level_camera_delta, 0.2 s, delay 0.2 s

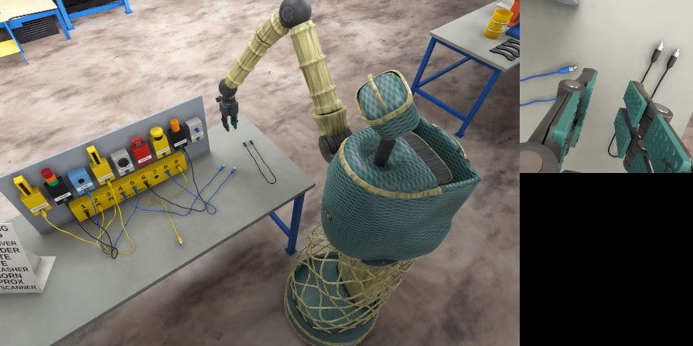R -143 1189 1327, -2 100 1, 87 1 50, 30. Base. Camera 1433, 1 76 65, 100 -1 0

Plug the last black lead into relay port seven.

R572548564499503498500
